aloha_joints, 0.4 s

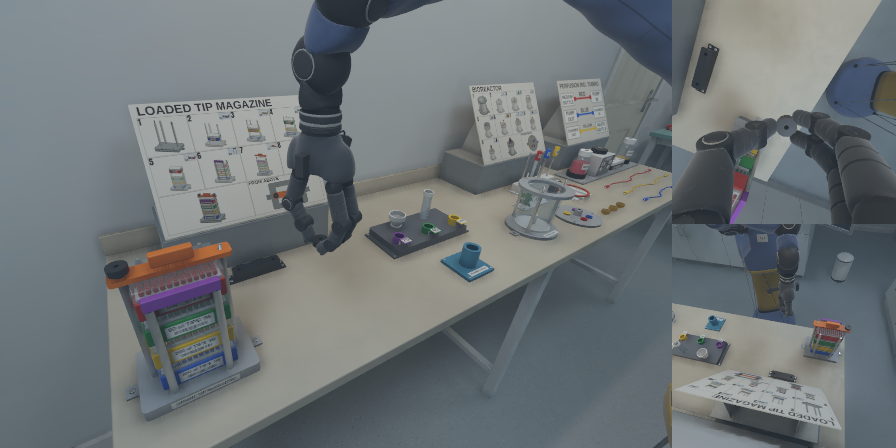R joints 125 22 -115 109 -70 27 -3, 698 -37 241, 0 0 -100, -100 3 0, 17, tips 0 -20 176, 15 20 178, -15 19 178. Torso joints 605. Base. Camera 433 357 542, 44 -74 -50, -85 -53 4
[2.187, 0.390, -2.000, 1.909, -1.223, 0.471, -0.059, 0.11, 0.000, -0.020, 0.176, 0.015, 0.020, 0.178, -0.015, 0.019, 0.178, 0.605, 0.000, 0.000, 0.000]

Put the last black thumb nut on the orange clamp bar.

[2.201, 0.242, -1.997, 1.688, -1.247, 0.566, -0.129, 0.01, 0.000, -0.011, 0.172, 0.015, 0.012, 0.175, -0.015, 0.013, 0.176, 0.606, 0.000, 0.000, 0.000]
